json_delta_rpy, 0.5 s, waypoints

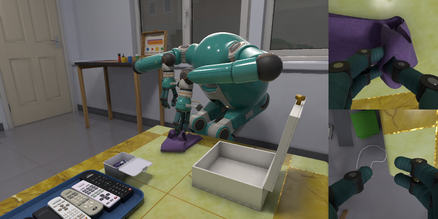R 416 16 127, -1 0 -100, 94 33 -1, 27, tips 0 -22 145, 12 22 146, -12 21 146. L 509 255 74, 24 6 -97, 86 45 24, 0, tips 0 8 146, 12 -5 148, -12 -5 147. Base. Camera 965 977 413, -45 -85 -27, -88 48 -3

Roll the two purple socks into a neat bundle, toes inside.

{"right": {"position": {"x": 0.0, "y": 0.1, "z": -0.1}, "thumb": {"thumb_x": 0.0, "thumb_y": -0.2, "thumb_z": -0.2}, "index": {"index_x": 0.0, "index_y": -0.2, "index_z": -0.1}, "middle": {"middle_x": 0.0, "middle_y": 0.6, "middle_z": 0.0}}, "left": {"position": {"x": -15.0, "y": -14.8, "z": -24.2}, "rotation": {"roll": 4.1, "pitch": -1.6, "yaw": -7.2}, "thumb": {"thumb_x": 0.0, "thumb_y": -35.2, "thumb_z": -24.4}, "index": {"index_x": 0.0, "index_y": 29.9, "index_z": -18.2}, "middle": {"middle_x": 0.0, "middle_y": 26.0, "middle_z": -16.0}}, "base": {"forward": -0.1, "left": 0.1, "turn_left": 0.0}}
